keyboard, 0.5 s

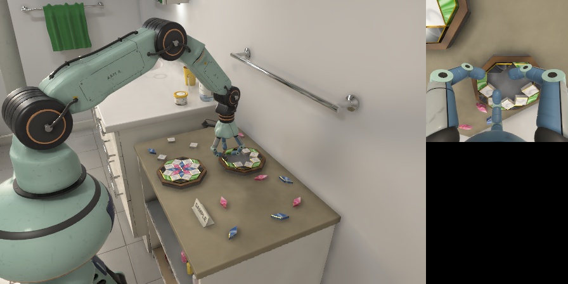R 47 684 1073, 0 100 0, 78 0 62, 44, tips 0 -31 132, 26 15 132, -26 15 132. Base. Camera 732, 0 51 86, 100 1 0

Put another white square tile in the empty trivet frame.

> a99 f5 w89 e2
